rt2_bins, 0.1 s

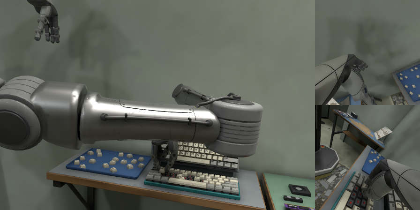R 500 -488 48, 0 0 -100, 23 97 0, 3, tips 16 36 134, 17 64 135, 7 47 76, -11 43 68. L 584 -68 442, 0 0 -100, -100 0 0, 104, tips 9 10 133, 25 -112 135, 6 -113 135, -11 -113 131. Base. Camera -398 -496 407, 98 4 -17, 5 -100 6

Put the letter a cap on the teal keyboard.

0 128 128 128 128 128 128 255 128 127 129 128 129 129 128 128 128 128 128 128 128 128 128 128 128 128 0 128 128 128 128 128 128 128 128 128 128 128 128 128 128 128
